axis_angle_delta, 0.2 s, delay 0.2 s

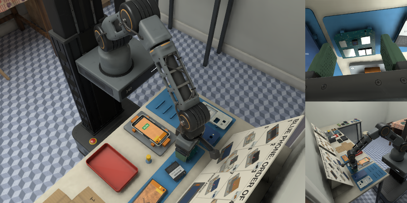R 557 -137 25, 0 0 -100, 6 -100 0, 77. Camera 769 -560 851, -42 47 -78, 76 66 -1

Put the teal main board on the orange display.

position: 0.0 -0.1 -0.5
